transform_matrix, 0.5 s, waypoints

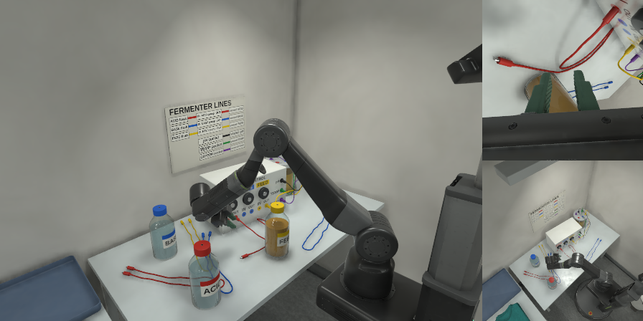R 568 134 897, -3 -64 -77, 60 -62 50, 27. Base. Camera -233 806 1537, 70 -63 -33, -68 -73 -3
matrix: 0.801 0.599 -0.025 0.568 0.446 -0.623 -0.643 0.134 -0.401 0.503 -0.765 0.897; gripper: 0.027
base: 0.000 0.000 0.000

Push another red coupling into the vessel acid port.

matrix: 0.508 0.819 -0.269 0.542 0.714 -0.574 -0.401 0.152 -0.483 0.012 -0.876 0.899
